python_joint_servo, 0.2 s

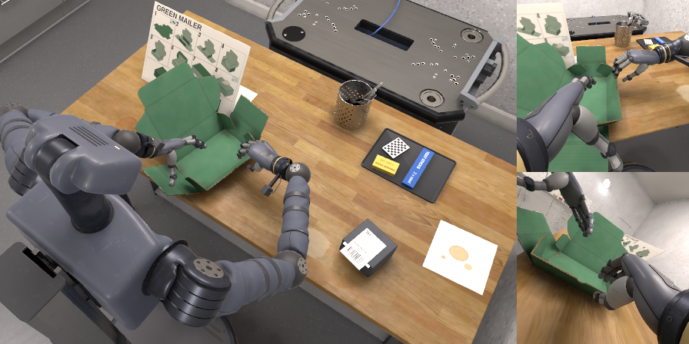R joints 41 15 -47 62 108 -54 -77, 568 44 833, 1 56 -83, 15 82 56, 28, tips 15 25 124, 21 68 125, 4 69 126, -13 69 121, -27 71 109. L joints 36 67 -67 134 24 -48 98, 417 139 891, 2 -56 -83, -99 -12 6, 96, tips 15 37 106, 21 -130 106, 4 -130 108, -12 -131 104, -30 -124 84. Torso joints 707. Base. Camera -102 -491 2063, 45 32 -83, 59 -81 0
right.servo_j([0.715, 0.267, -0.825, 1.088, 1.880, -0.942, -1.337])
right.gripper.move(0.028)
right.move_thumb(0.015, 0.025, 0.124)
right.move_index(0.021, 0.068, 0.125)
right.move_middle(0.004, 0.069, 0.126)
right.move_ring(-0.013, 0.069, 0.121)
right.move_little(-0.027, 0.071, 0.109)
left.servo_j([0.621, 1.161, -1.163, 2.345, 0.425, -0.842, 1.718])
left.gripper.move(0.096)
left.move_thumb(0.015, 0.037, 0.106)
left.move_index(0.021, -0.130, 0.106)
left.move_middle(0.004, -0.130, 0.108)
left.move_ring(-0.012, -0.131, 0.104)
left.move_little(-0.030, -0.124, 0.084)
torso.move(0.707)
base.move(0.000, 0.000, 0.000)

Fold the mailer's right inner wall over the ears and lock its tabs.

right.servo_j([0.710, 0.193, -0.819, 0.978, 1.878, -0.937, -1.415])
right.gripper.move(0.019)
right.move_thumb(0.015, 0.030, 0.124)
right.move_index(0.021, 0.064, 0.125)
right.move_middle(0.004, 0.063, 0.126)
right.move_ring(-0.013, 0.065, 0.121)
right.move_little(-0.027, 0.066, 0.109)
left.servo_j([0.620, 1.162, -1.163, 2.344, 0.426, -0.839, 1.717])
left.move_thumb(0.015, 0.036, 0.106)
left.move_middle(0.003, -0.131, 0.108)
left.move_ring(-0.013, -0.130, 0.105)
left.move_little(-0.031, -0.125, 0.082)
